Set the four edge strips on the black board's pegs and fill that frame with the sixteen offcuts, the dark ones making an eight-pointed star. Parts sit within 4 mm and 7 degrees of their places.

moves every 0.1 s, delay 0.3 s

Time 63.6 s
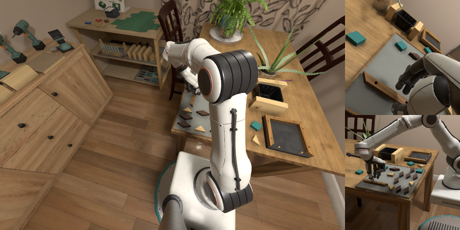C558 R535648390501600500596499471031t521540677i534592678m509593678r486557593l470556585e530545304

R502499498
hold
hold
hold
R507502501
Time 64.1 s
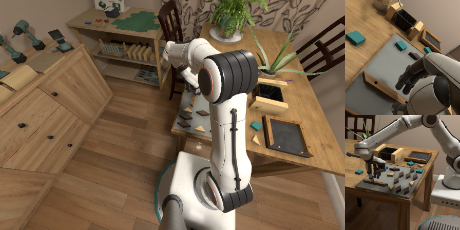C558 R535648390500600499596500471031t521540677i534592678m509593678r486557593l470556585e530545304

R512506504
R513511504
R509514503
R506514501501501500500
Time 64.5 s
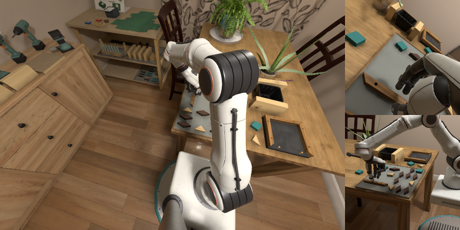C558 R537649391500600499596500471031t521540677i534592678m509593678r486557593l470556585e531545304

R503511499
R502509498
R501508499
hold
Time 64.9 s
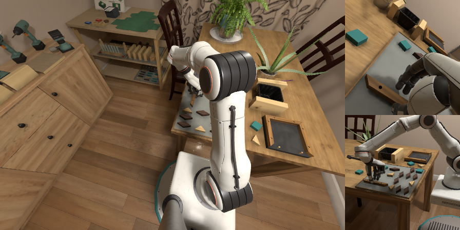C558 R540655392500600500596500471031t521540677i534592678m509593678r486557593l470556585e531547307

hold
hold
Rt500505500i500495500m500495500
hold
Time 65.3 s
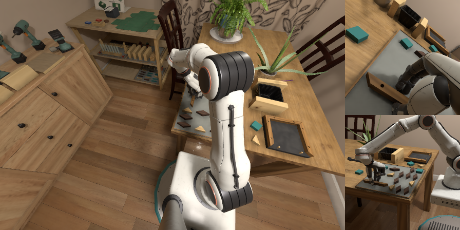C558 R540658392500600500596500471031t521540677i534592678m509593678r486557593l470556585e531548308

Rt500505500i500495500m500495500
Rt500505500i500495500m500495500
Rt500505500i500495500m500495500
Rt500501500i500499500m500499500
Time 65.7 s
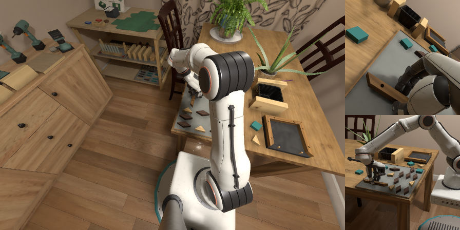C558 R540658392500600500596500471022t521544677i534588678m509588678r486557593l470556585e531548308

Rt501510497i499496499m500496498r500500499l500500498
Rt502520493i498492497m500492496r500500496l500500496
Rt503526491i498488496m499489495r500500496
Rt502524492r500500496l501501496
R501496499t502524492i498487496m499487495r500500496l501501496
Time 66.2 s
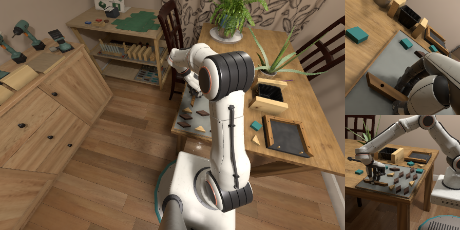C558 R540658392500600500596500471019t521546677i534586678m509586678r486557593l470556585e531548308

R501491499r500501496
R501482499r500501496l500501497
R501474499r499501496l500501497
R500477499
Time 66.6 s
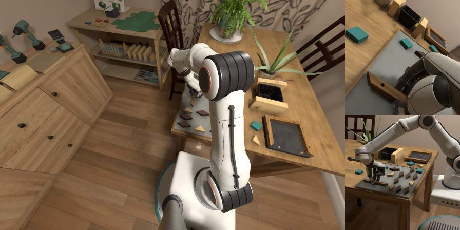C558 R540658392500600500596500471016t521548676i534585678m508585678r486557587l470557579e531548307

R500487499r499501497l500501497
hold
R501500499r500502498l500501498
hold
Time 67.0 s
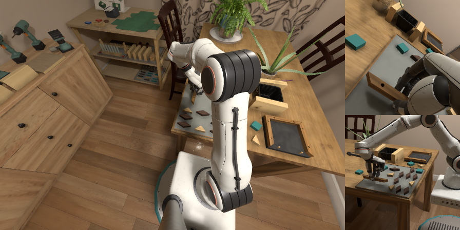C558 R540649392500600500596500471016t521548676i534585678m509585678r486558583l470558575e532545305

R505496495500502500500
R513491489500505500500r499502499
R524489480500509500500
R533492472500512500500
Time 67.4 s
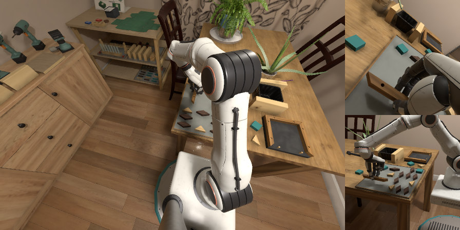C558 R540648392500600500596500471016t521548676i534585678m509585678r486559580l469559572e532545305

R540497467500514500500
R543499466499516500500
R543499465499516500500
R544499464499516499500
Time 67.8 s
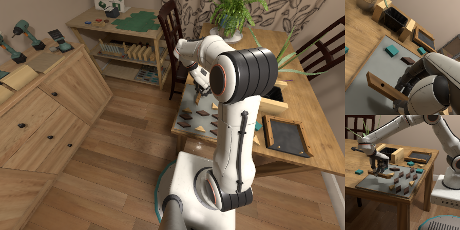C558 R548646386500600500592500461016t521548676i534585678m509585678r485561580l469559572e537541300

R543499463499516499500
R542499464499516500500
R542499464499516499500
R543499464499516499500
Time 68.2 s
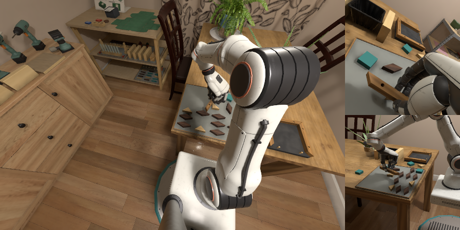C558 R568645370500600501579501439016t521548676i534585678m509585678r485561579l469559572e544536292

R542499465499516499500
R543498465499516499500
R543498464498516499500
R542498463498516499500
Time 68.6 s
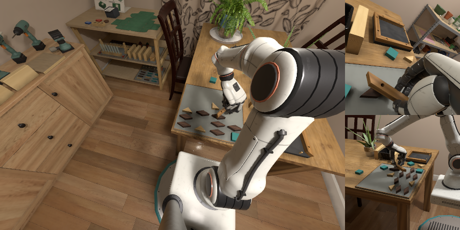C558 R584645356499600501565501424016t521548676i534585678m509585678r485561580l469559572e550533285

R543499463499516499500
R544500463499516499500
R544500463499516499500
R543499463498516499500
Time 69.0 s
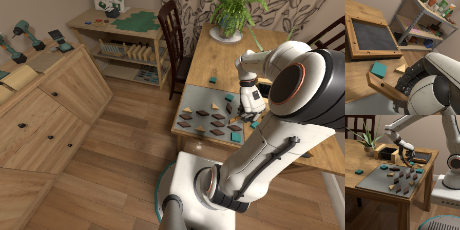C558 R604645339499600500542501409016t521548676i534585678m509585678r485561580l469559572e556532281

R543499463498516498500
R544500465498516498500
R544500465498516499500
R543500464498515499500
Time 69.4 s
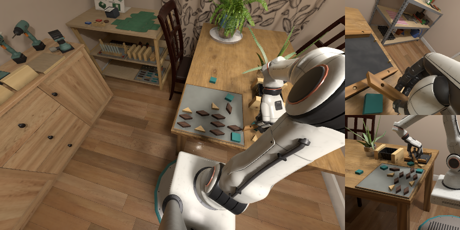C558 R623645323499600500519500402016t521548676i534585678m509585678r485561579l469559572e563532278

R543501464498515498500
R540501466498515498500
R533505472498513499500
R522510481499509499500
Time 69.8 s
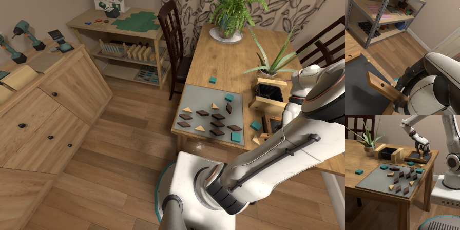C558 R642645308499600499495499400016t521548676i534585678m509585678r485561579l469559572e572535278

R513510489499505499500
hold
R500500499500500499500
hold
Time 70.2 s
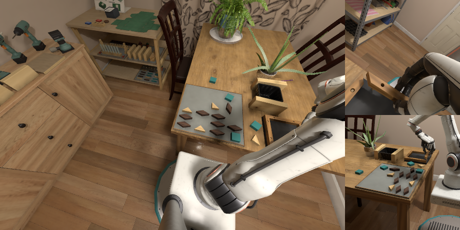C558 R656647296499600497476497403016t521548676i534585678m509585678r485561579l469559572e583539278

hold
hold
hold
R499499501
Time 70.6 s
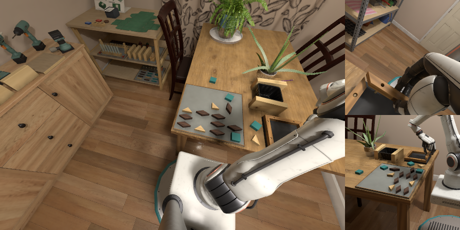C558 R657649294500600497474497403015t521548676i534585678m509585678r485561579l469559572e584540278

R498499501
hold
R499499500
hold
hold
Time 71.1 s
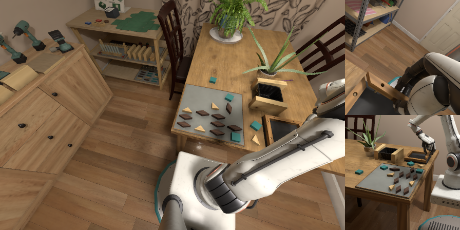C558 R657649295500600497474497403015t521548676i534585678m509585678r485561579l469559572e584540278

R500502499
R501504498
R500504498
R500503499
R499502499
R500501498
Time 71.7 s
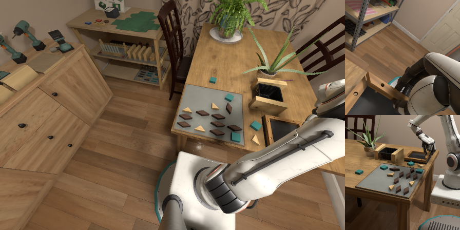C558 R657650295500600497474497403016t521548676i534585678m509585678r485561579l469559572e584540279

hold
R501500500
R501500501
R500500501
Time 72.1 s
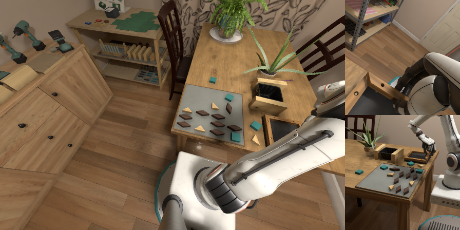C558 R657651294500600497474497403015t521548676i534585678m509585678r485561579l469559572e585540279

R499499501
hold
R498500500
R498500499
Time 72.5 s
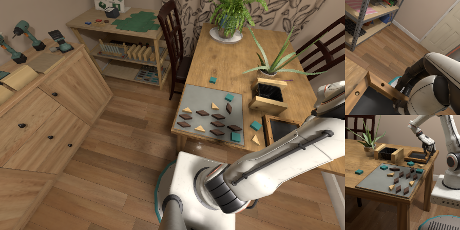C558 R658651295500600497474497403015t521548676i534585678m509585678r485561579l469559572e585541279

R499500498
R500499498
R500500499
R500500500
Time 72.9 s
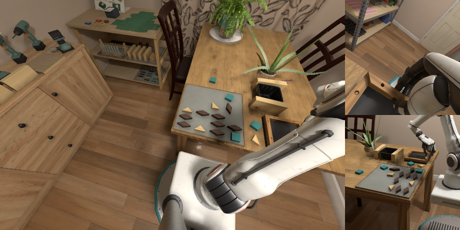C558 R657652295500600497474497403015t521548676i534585678m509585678r485561579l469559572e585540279

R500501501
hold
R499501500
hold
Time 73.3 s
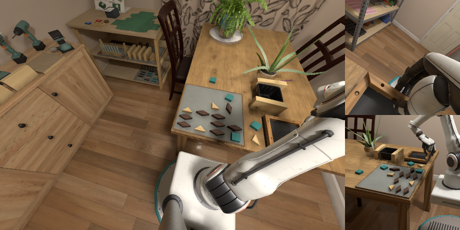C558 R658652294500600497474497403015t521548676i534585678m509585678r485561579l469559572e585541279

hold
R500497500
R500495500
R499496500
hold
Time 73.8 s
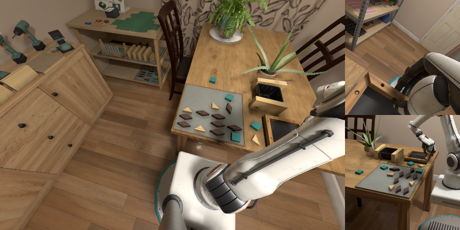C558 R658652295500600497474497403015t521548676i534585678m509585678r485561579l469559572e585541279

R499500499
R499501499
hold
R499500500
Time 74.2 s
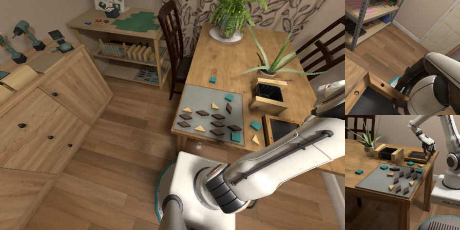C558 R658651295500600497474497403015t521548676i534585678m509585678r485561579l469559572e585540279

hold
R500500501
R500500500t502523492i498487495m500487494
hold
R499499499
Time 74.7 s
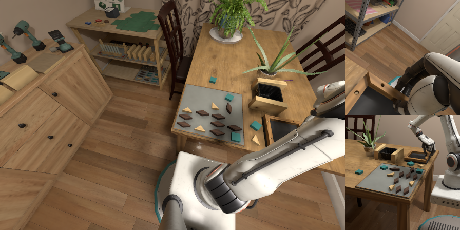C558 R657651295500600497474497403015t521548676i534585678m509585678r485561579l469559572e585540279

R499500499
R499501500
R499501500
R500501500
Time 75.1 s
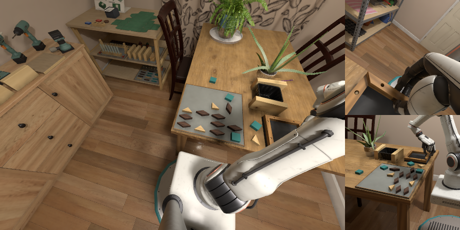C558 R657652295500600497474497403015t521548677i534584678m510584678r485561579l469559572e585541279

hold
hold
R500500500501500501500
hold
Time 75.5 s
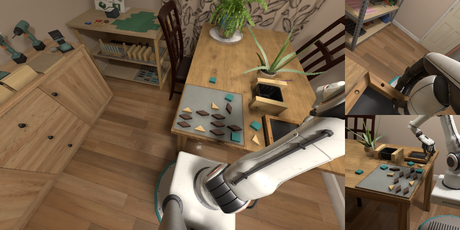C558 R657652295500600497474497403015t521548677i534584678m510584678r485561579l469559572e585541279

R500500499
hold
R500500499500500501500
R500500499
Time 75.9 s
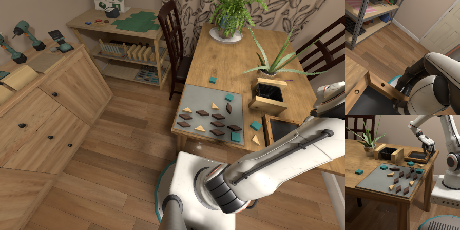C558 R657652295499600497474497404015t521548677i534584678m510584678r485561579l469559572e586541279

hold
R500500500
R500499500501500501500
R500499501
R500500501
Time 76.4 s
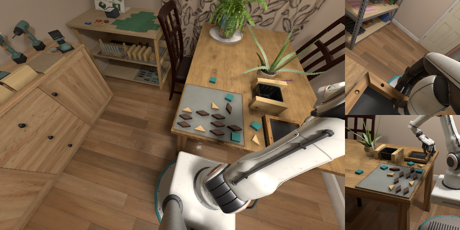C558 R657653295498600497474497404015t521547677i534584678m510584678r485561580l469559572e586541279

hold
R500500500500500501500
hold
hold
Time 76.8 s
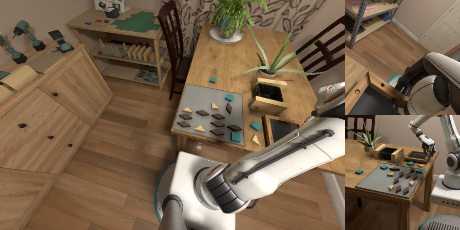C558 R658653295497600498474497404015t521548676i534584678m510585678r485561579l469559572e587541279

hold
R500504499502499500500
R500508499504499501500
R500507499
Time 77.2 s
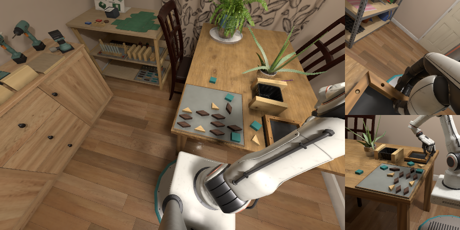C558 R658653295496600498473497404015t521548676i534584678m510585678r485561579l469559572e587542280

R500504500t501518495i498491497m499491496
R500501500500500500500t500506498i499497499m500497498
Rt500499500i500501500m500501500
Rt500499500i500501500m500501500
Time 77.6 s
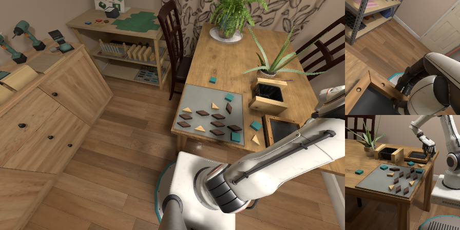C558 R658655295495600501474500403015t521548676i534584678m510584678r485561579l469559572e588542279

R500500500t500499500i500502500m500502500
Rt500498500i500502500m500502500
Rt500495500i500505500m500506500r500499502l500499502
Rt500494500i500506500m500506500
Rr500497508l501497507
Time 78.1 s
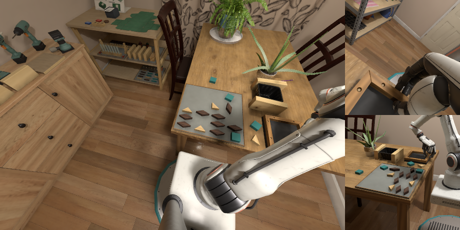C558 R658656295495600501474500403020t521545677i534586678m510586678r485561579l469559572e588542279

Rr500498506l501499504
Rl502497505
Rm499500500r500500503l501498504
hold
